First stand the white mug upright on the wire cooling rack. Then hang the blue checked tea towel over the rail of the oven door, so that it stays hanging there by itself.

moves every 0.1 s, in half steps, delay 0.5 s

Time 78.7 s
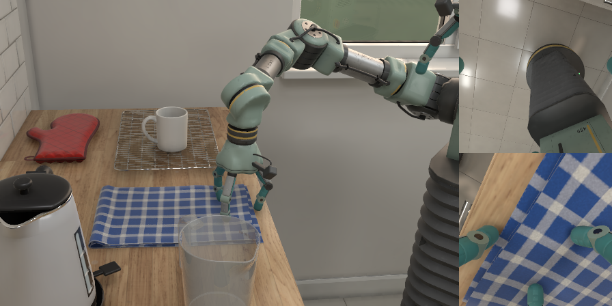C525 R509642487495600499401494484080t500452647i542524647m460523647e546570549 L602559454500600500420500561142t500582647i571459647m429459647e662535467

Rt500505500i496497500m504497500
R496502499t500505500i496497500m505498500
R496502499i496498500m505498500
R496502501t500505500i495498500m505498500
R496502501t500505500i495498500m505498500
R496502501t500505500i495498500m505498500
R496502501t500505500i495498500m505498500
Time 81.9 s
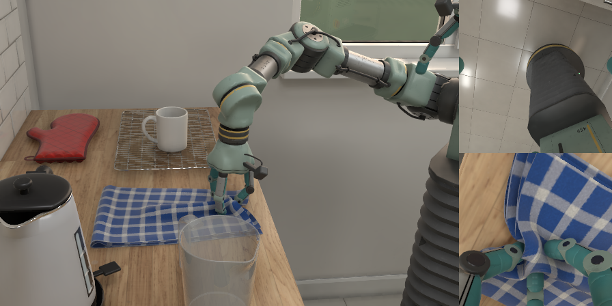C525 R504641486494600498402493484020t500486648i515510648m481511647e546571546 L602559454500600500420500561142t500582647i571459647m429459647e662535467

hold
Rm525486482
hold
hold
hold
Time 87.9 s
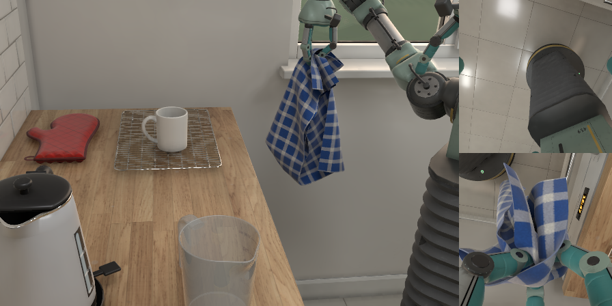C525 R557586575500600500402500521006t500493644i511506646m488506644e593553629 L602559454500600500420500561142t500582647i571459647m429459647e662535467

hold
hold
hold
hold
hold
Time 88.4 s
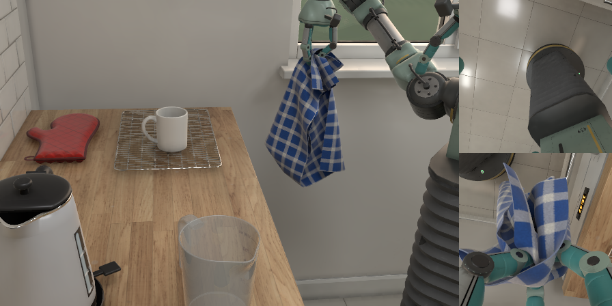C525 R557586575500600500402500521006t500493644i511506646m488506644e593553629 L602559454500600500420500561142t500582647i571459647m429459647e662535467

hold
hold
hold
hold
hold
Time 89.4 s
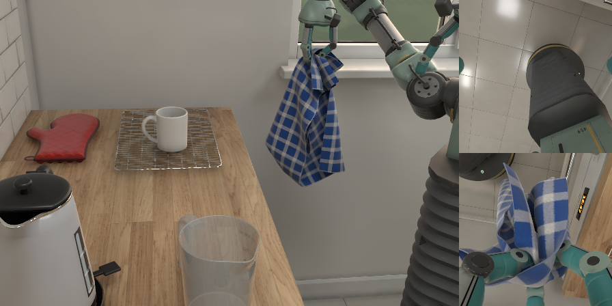C525 R557586575500600500402500521006t500493644i511506646m488506644e593553629 L602559454500600500420500561142t500582647i571459647m429459647e662535467

hold
hold
hold
hold
hold
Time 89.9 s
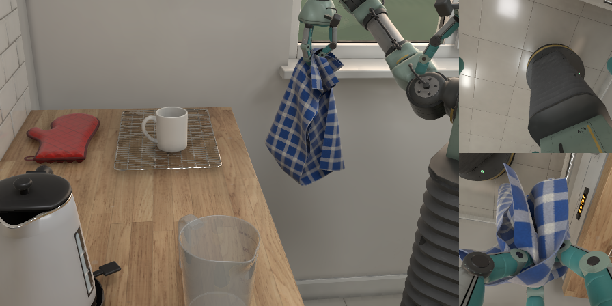C525 R557586575500600500402500521006t500493644i511506646m488506644e593553629 L602559454500600500420500561142t500582647i571459647m429459647e662535467

hold
hold
hold
hold
hold
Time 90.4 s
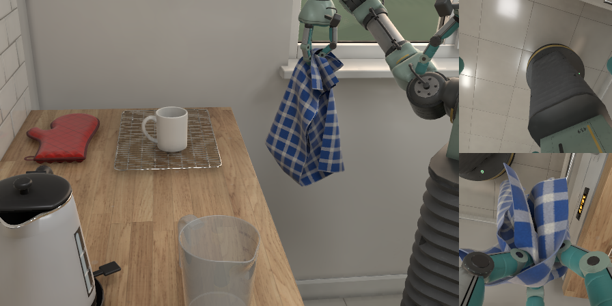C525 R557586575500600500402500521006t500493644i511506646m488506644e593553629 L602559454500600500420500561142t500582647i571459647m429459647e662535467

hold
hold
hold
hold
hold
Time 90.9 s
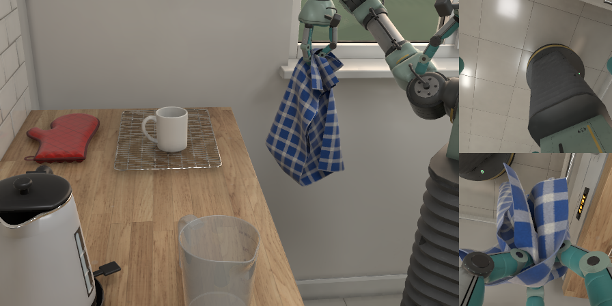C525 R557586575500600500402500521006t500493644i511506646m488506644e593553629 L602559454500600500420500561142t500582647i571459647m429459647e662535467

hold
hold
hold
hold
hold
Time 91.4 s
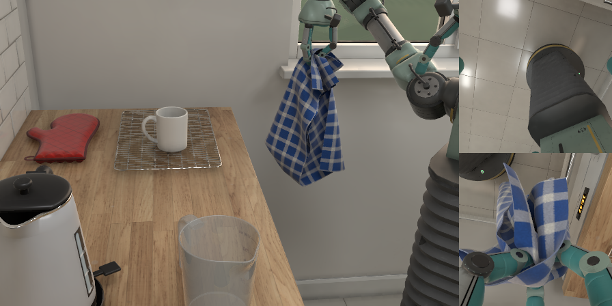C525 R557586575500600500402500521006t500493644i511506646m488506644e593553629 L602559454500600500420500561142t500582647i571459647m429459647e662535467

hold
hold
L506500502500470500500
L506500502500436500500
L506498500500404500500
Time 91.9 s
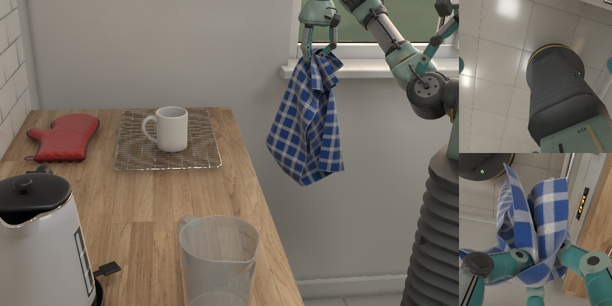C525 R557586575500600500402500521006t500493644i511506646m488506644e593553629 L602559454500600500420500561142t500582647i571459647m429459647e662535467

L504498499500388500500
L504498499500386500500
L504500501500394500500
L506500502500412500500
L506500502500430500500
L506498502499458502500
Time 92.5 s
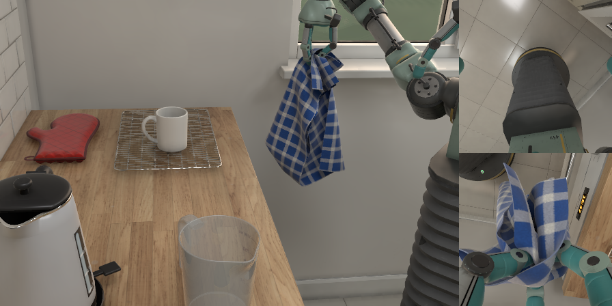C525 R557586575500600500402500521006t500493644i511506646m488506644e593553629 L602559454500600500403500525142t500582647i571459647m429459647e662535467

L506498502499480502500
hold
hold
hold
hold
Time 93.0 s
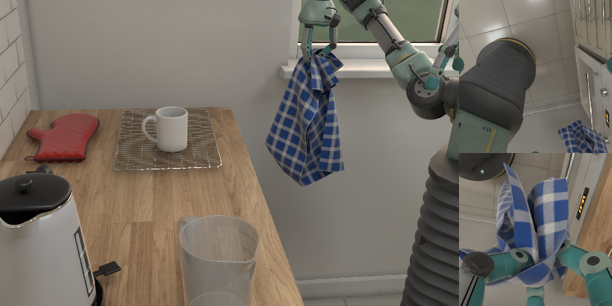C525 R557586575500600500402500521006t500493644i511506646m488506644e593553629 L602559454500600500410500456142t500582647i571459647m429459647e662535466

hold
L508500502
L510498503
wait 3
R502518501500508500500
R498544499500516500500
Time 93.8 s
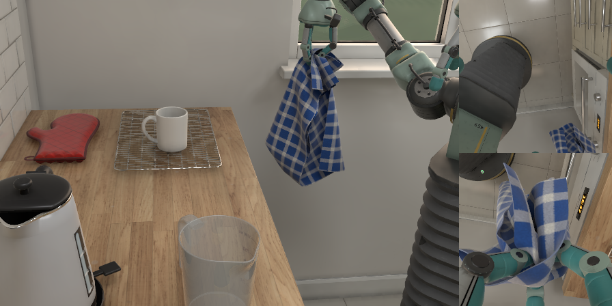C525 R557586575500600500402500521006t500493644i511506646m488506644e593553629 L602559455500600500412500452142t500582647i571459647m429459647e663535466

R492574499500526500500
R482592498500534500500e450580518 L504500501
R462590494500532500500e443576507
R438578490500526500500
R412550486499516502500
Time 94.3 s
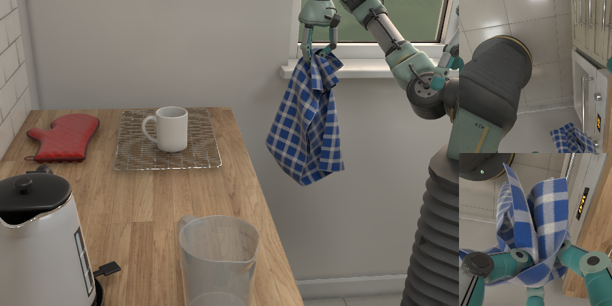C525 R557586575500600500403500522006t500493644i511506646m488506644e592554629 L603559455500600500412500452142t500582647i571459647m429459647e664535465

R394528485
R383512483
R379506484
R379504484e437496435
R379504484
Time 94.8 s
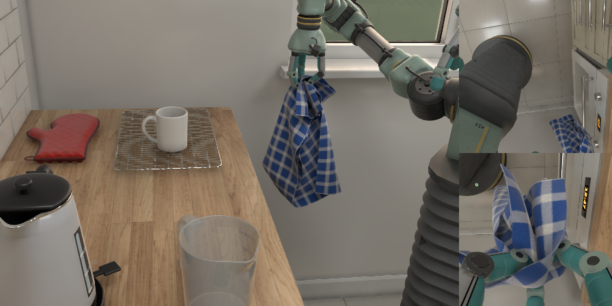C525 R550605574500600500410501543006t500493644i511506646m488507644e582568632 L602559455500600500412500452142t500582647i571459647m429459647e663535465

R385504484
R395502485
R418500488
R440498491
R468496496
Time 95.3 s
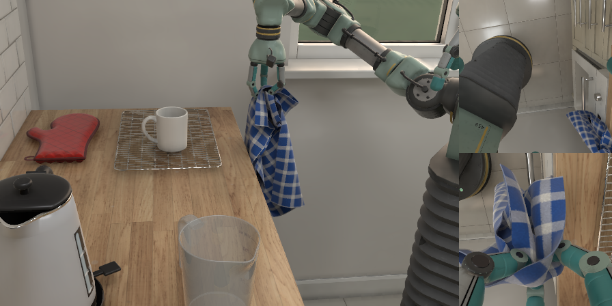C525 R524610570500600500411501546006t500493644i511506646m488507644e570568621 L602559455500600500412500452142t500582647i571459647m429459647e664535465

R488496498
hold
hold
hold
hold
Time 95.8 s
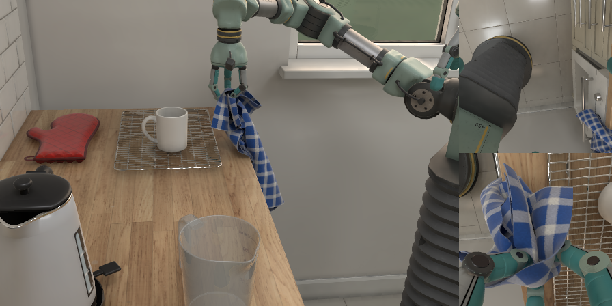C525 R502611567501600500411501546006t500493644i511506646m488507644e560565607 L602559455500600500412500452142t500582647i571459647m429459647e664535465

hold
hold
hold
hold
hold
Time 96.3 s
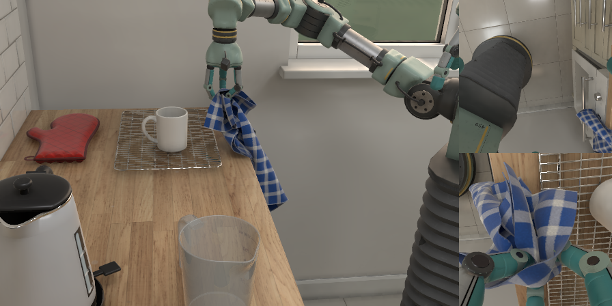C525 R500611567500600500411500546006t500493644i511506646m488507644e559565605 L602559455500600500412500452142t500582647i571459647m429459647e664535465

hold
hold
R505514497
R506534494
R507556490
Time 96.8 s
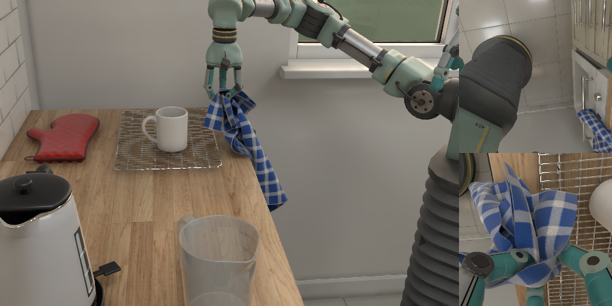C525 R500611567500600500411500546006t500493644i511506646m488507644e559565605 L602559455500600500412500452142t500582647i571459647m429459647e664535465

R510566489e485552514
R518570489e486558518
R528568490500500500500e490564524
R540560492
R547554496
R547544496
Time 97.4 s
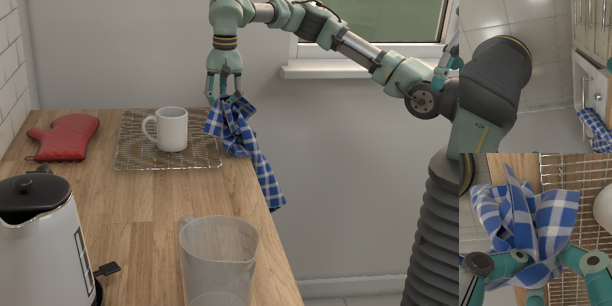C525 R501616566500600500411500546006t500493644i511506646m488507644e558568606 L602559455500600500412500452142t500582647i571459647m429459647e664535465

R541534496
R528520498
hold
hold
hold
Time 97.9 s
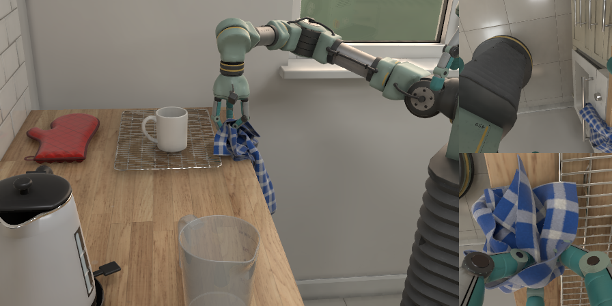C525 R506632564500600500411500546006t500493644i511506646m488507644e557581613 L602559455500600500412500452142t500582647i571459647m429459647e664535465

hold
hold
hold
R503498503
hold
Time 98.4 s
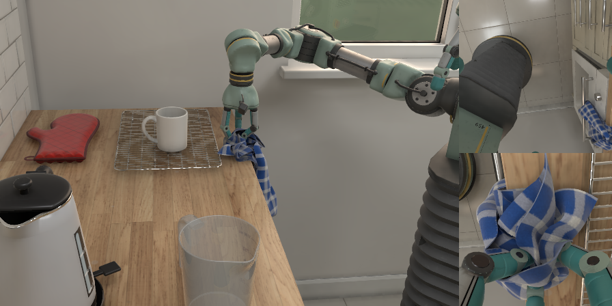C525 R511637563500600500411500546006t500493644i511506646m488507644e558585616 L602559455500600500412500452142t500582647i571459647m429459647e664535465

R503498503
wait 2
R512496502501494504500
R522494505501488511500
R534490507501478517500
R542488507501472521500
R546490506500468525500
R546496506500468525500
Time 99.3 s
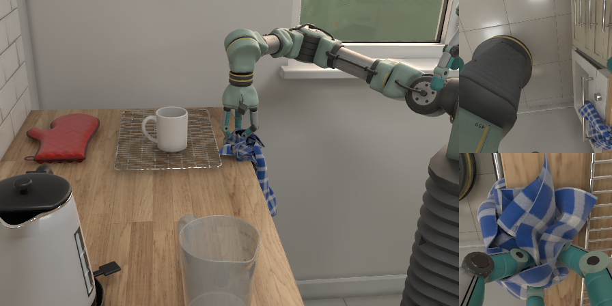C525 R511637563500600500411500546006t500493644i511506646m488507644e558585616 L602559455500600500412500452142t500582647i571459647m429459647e664535465

R542504505500472521500
R541516505499478516500e533500529
R534534505
R530548503
R524554504
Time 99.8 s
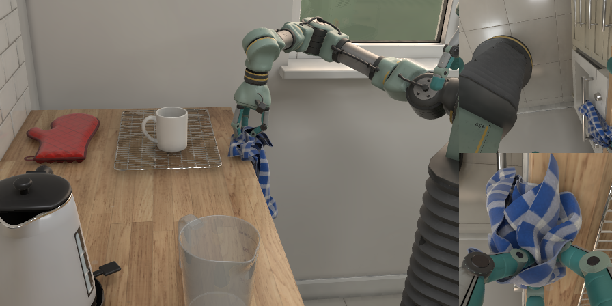C525 R517635564487599500406488531006t500493644i511506646m488506644e565580622 L603559455500600500412500452142t500582647i571459647m429459647e664535465

R520548502
R514532502
hold
hold
hold
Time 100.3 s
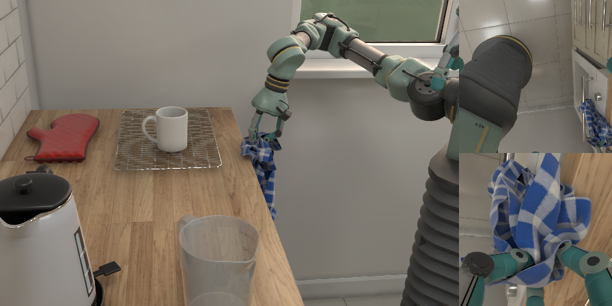C525 R524639565476597497404477517006t500493644i511507646m488506644e573579629 L603559455500600500412500452142t500582647i571459647m429459647e663535466

hold
hold
hold
R501496498
hold
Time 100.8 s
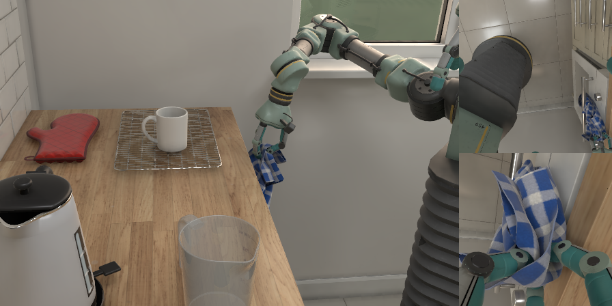C525 R527648566476597496404477517006t500493644i511507646m488506644e573580630 L602559455500600500412500452142t500582647i571459647m429459647e663535466

hold
hold
hold
hold
hold
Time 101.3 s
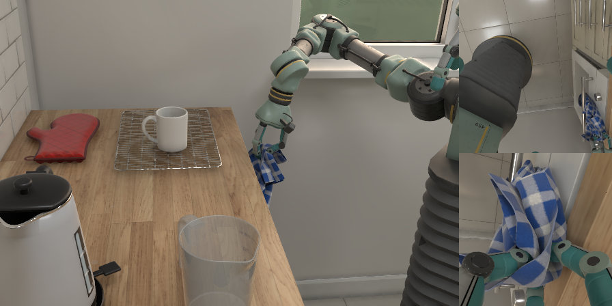C525 R527648566476597496404477517006t500493644i511507646m488506644e573580630 L602559455500600500412500452142t500582647i571459647m429459647e663535466

hold
R510514501501498498500
R518536504502496494500
R526558504503494490500
R532568504504494487500
R542568505504496480500
R549566505504498474500
R554566507503500472500e480528489
R554568509504500476500
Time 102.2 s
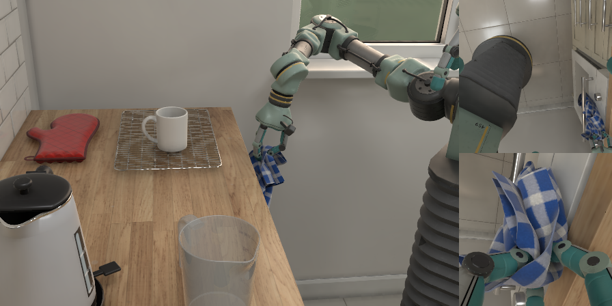C525 R528650566477597497404478516006t500493644i511507646m488506644e572581630 L603559455500600500412500452142t500582647i571459647m429459647e663535466

R553574506500500485500
R548578507
R539582504
R528580505
R516580503
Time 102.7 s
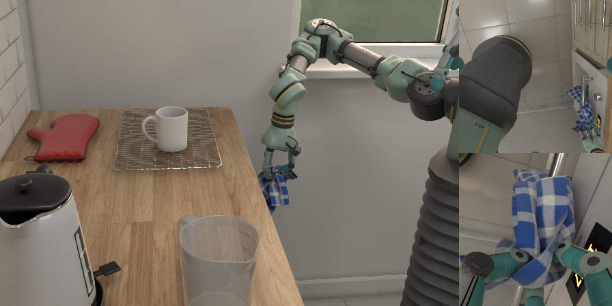C525 R537666567493600499401493513006t500493644i510507646m488506644e569584628 L602559455500600500412500452142t500582647i571459647m429459647e663535466

R506576500
R502568501
R500552500
R502532501
hold
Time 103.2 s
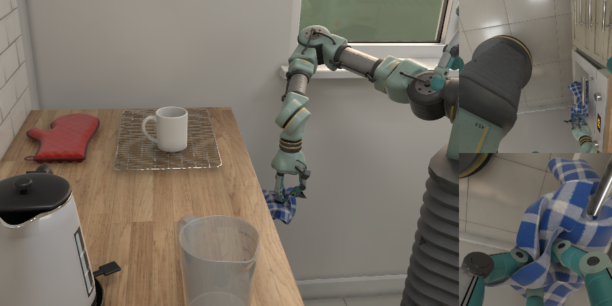C525 R546684568500600500401500513006t500493644i510507646m488506644e566589626 L603559455500600500412500452142t500582647i571459647m429459647e664535465

hold
hold
hold
hold
hold
